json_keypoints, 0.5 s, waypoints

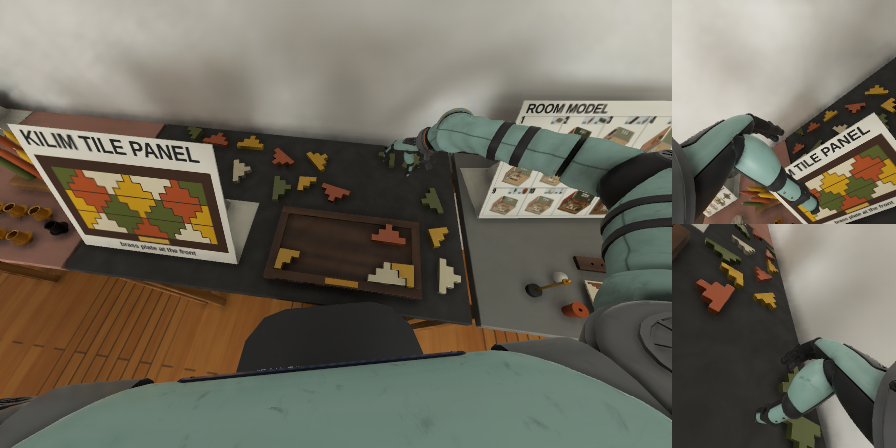R 563 -228 64, -1 0 -100, 78 62 -1, 66, tips 13 0 105, 18 78 105, 3 79 106. L 401 367 459, 0 0 -100, -100 0 0, 81, tips 13 10 103, 18 -89 104, 3 -90 105. Base. Head -5 56. Camera 116 -5 569, 47 -5 -88, -8 -100 1
{"right": {"points": [564.4, -228.3, 184.0, 529.7, -254.7, 64.2, 596.9, -201.6, 63.7], "thumb": [12.8, 0.1, 104.6], "index": [17.9, 78.0, 105.4], "middle": [3.2, 78.7, 105.7]}, "left": {"points": [400.6, 366.7, 579.0, 350.6, 366.5, 458.8, 451.2, 366.6, 459.1], "thumb": [12.7, 10.4, 103.3], "index": [17.8, -89.1, 104.2], "middle": [3.4, -89.6, 105.2]}, "base": [0.0, 0.0, 0.000], "head": [-0.083, 0.975]}

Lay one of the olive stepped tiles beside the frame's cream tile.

{"right": {"points": [626.4, -313.9, 165.7, 599.2, -347.3, 45.8, 652.3, -280.5, 45.5], "thumb": [12.7, 0.4, 104.6], "index": [17.8, 78.7, 105.4], "middle": [3.2, 79.4, 105.6]}, "left": {"points": [401.0, 366.4, 579.0, 350.9, 366.1, 458.9, 451.5, 366.2, 459.0]}}
